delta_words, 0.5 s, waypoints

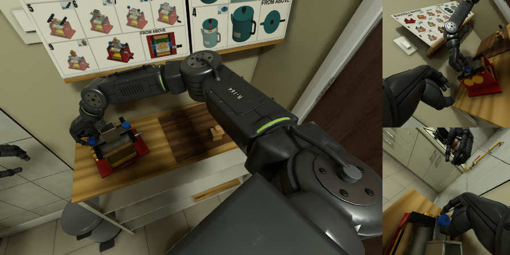R -345 468 334, 0 100 1, -97 0 -25, 10, tips 5 22 105, 20 51 105, 6 37 61, -8 34 55, -18 33 49. L -461 408 215, 16 89 42, -33 46 -83, 20, tips 12 -23 104, 18 -56 105, 3 -55 105, -10 -56 102, -23 -58 92. Base. Head -38 50. Camera 607, 0 76 65, 100 0 0

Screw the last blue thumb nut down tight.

R right 0 tipaway 0 open 5t510497500i492506500r500500500l500500500 L right 0 tipaway 0 open 1t500500500i500500500m500500500r500499500l500499500 B500500500 E500500
